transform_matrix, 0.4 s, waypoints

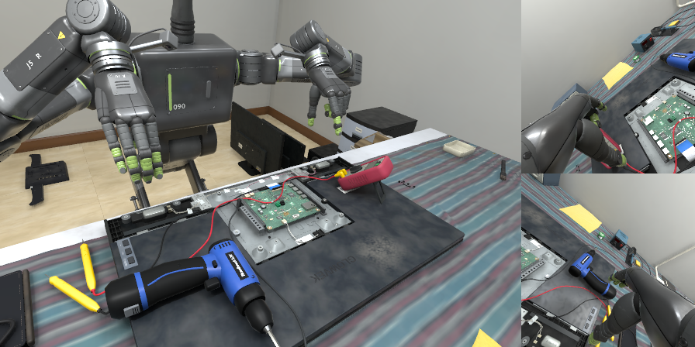R 450 -227 223, 0 0 -100, 100 0 0, 96, tips 15 -12 123, 21 106 124, 4 106 125, -13 107 122, -28 104 102. L 453 197 214, 19 -2 -98, -98 10 -19, 62, tips 15 6 125, 15 -99 125, 6 -43 74, -10 -40 66, -21 -39 60. Camera 915 -319 477, -69 50 -53, 55 83 8
right matrix: 0.000 1.000 -0.003 0.450 1.000 0.000 0.000 -0.227 0.000 -0.003 -1.000 0.223; gripper: 0.096; thumb: 0.015 -0.012 0.123; index: 0.021 0.106 0.124; middle: 0.004 0.106 0.125; ring: -0.013 0.107 0.122; little: -0.028 0.104 0.102
left matrix: -0.104 -0.977 0.186 0.453 -0.995 0.102 -0.017 0.197 -0.002 -0.187 -0.982 0.214; gripper: 0.062; thumb: 0.015 0.006 0.125; index: 0.015 -0.099 0.125; middle: 0.006 -0.043 0.074; ring: -0.010 -0.040 0.066; little: -0.021 -0.039 0.060

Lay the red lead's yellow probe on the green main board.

right matrix: 0.001 1.000 -0.001 0.450 1.000 -0.001 0.000 -0.227 0.000 -0.001 -1.000 0.224
left matrix: -0.138 -0.965 0.222 0.460 -0.990 0.135 -0.030 0.248 -0.001 -0.224 -0.975 0.239; gripper: 0.070; thumb: 0.015 0.011 0.123; index: 0.015 -0.105 0.124; ring: -0.010 -0.040 0.065
